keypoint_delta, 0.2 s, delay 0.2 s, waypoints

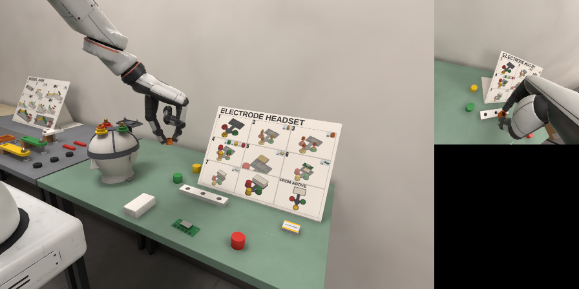R -133 239 675, 4 100 2, 91 -5 41, 4, tips 22 48 176, 23 84 178, 9 63 89, -14 60 79, -31 60 72. Base. Camera 1210, 1 36 93, 100 -4 0

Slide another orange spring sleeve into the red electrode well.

R418475553500499499490500499t501510497i501491497m500500500r500500500l501500500
